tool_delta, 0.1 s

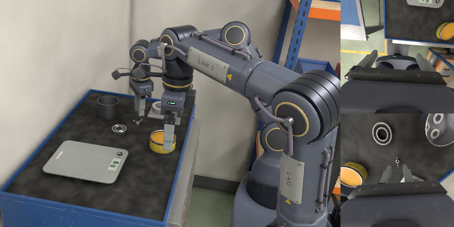R -65 637 1161, 1 100 0, -38 1 92, 31. L 40 461 743, 0 100 0, 17 0 98, 110. Camera 696, 4 48 87, 100 -7 0

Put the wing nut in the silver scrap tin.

R500500506500500500500 L500500500
